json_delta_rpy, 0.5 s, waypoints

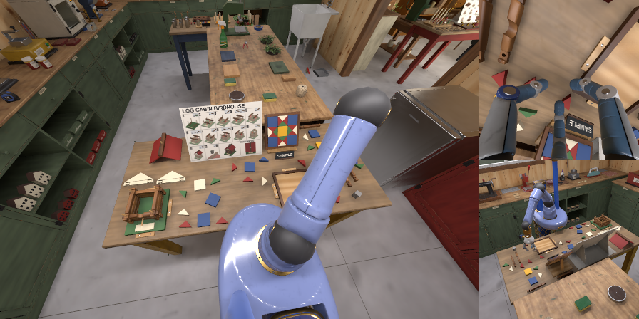R 400 -353 87, 0 0 -100, 0 100 0, 40, tips 0 -28 146, 24 14 147, -24 14 146. Base. Head -8 55. Camera 11 141 770, 57 -8 -82, -14 -99 0

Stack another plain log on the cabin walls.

{"arm": {"position": {"x": -12.2, "y": -167.9, "z": -25.2}, "rotation": {"roll": 0.0, "pitch": -0.4, "yaw": 0.0}, "thumb": {"thumb_x": 0.0, "thumb_y": 0.1, "thumb_z": 0.0}, "index": {"index_x": -0.2, "index_y": 0.1, "index_z": 0.1}, "middle": {"middle_x": 0.2, "middle_y": 0.8, "middle_z": -0.3}}, "head": {"pan": -0.1, "tilt": -0.1}}
